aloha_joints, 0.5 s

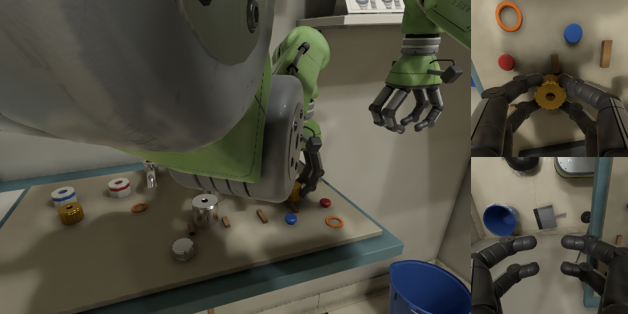R joints 13 -35 86 61 121 146 18, 425 -278 138, 0 0 -100, 0 100 0, 26, tips 19 -21 131, 18 21 131, -18 21 130, -18 -21 130. L joints -34 -9 51 61 47 -130 -13, 425 -38 42, 0 0 -100, 8 100 0, 17, tips 19 17 146, 18 -16 146, -18 -16 146, -18 17 146. Torso joints 800. Base. Camera -35 187 336, 89 -21 -41, -24 -97 -3
[-0.601, -0.160, 0.892, 1.070, 0.822, -2.273, -0.232, 0.14, 0.019, 0.017, 0.146, 0.018, -0.016, 0.146, -0.018, -0.016, 0.146, -0.018, 0.017, 0.146, 0.227, -0.614, 1.499, 1.068, 2.113, 2.554, 0.317, 0.21, 0.019, -0.021, 0.131, 0.018, 0.021, 0.131, -0.018, 0.021, 0.130, -0.018, -0.021, 0.130, 0.800, 0.000, 0.000, 0.000]

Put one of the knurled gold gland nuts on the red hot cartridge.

[-0.579, -0.127, 1.005, 0.964, 0.864, -2.338, 0.092, 0.01, 0.018, 0.001, 0.139, 0.018, 0.008, 0.134, -0.018, 0.009, 0.135, -0.018, -0.008, 0.134, 0.227, -0.614, 1.498, 1.068, 2.113, 2.554, 0.318, 0.21, 0.019, -0.022, 0.131, 0.018, 0.022, 0.131, -0.018, 0.021, 0.130, -0.018, -0.021, 0.130, 0.800, 0.000, 0.000, 0.000]
